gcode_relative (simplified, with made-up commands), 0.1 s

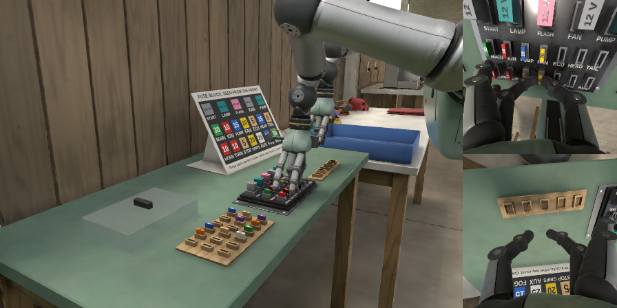R 417 -270 100, 2 12 -99, 18 98 12, 20, tips 0 -20 145, 23 96 135, 0 18 146, -23 103 129. L 442 25 44, 2 12 -99, -17 -98 -13, 3, tips 0 11 144, 23 -79 145, 0 -10 146, -23 -78 145. Base. Camera 262 951 373, 36 -90 -26, -93 -37 -1

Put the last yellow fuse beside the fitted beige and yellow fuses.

T1 G91 G1 X0.0 Y0.0 Z0.0 A0.0 B0.0 C0.0 S20.4
T2 G91 G1 X1.1 Y3.5 Z10.5 A0.0 B0.0 C0.0 S4.9
T2 M100 (thumb) 0.0 1.8 0.3
T2 M100 (index) 0.0 -2.2 -1.1
T2 M100 (middle) 0.0 -2.1 0.4
T2 M100 (ring) 0.0 -1.9 -0.9
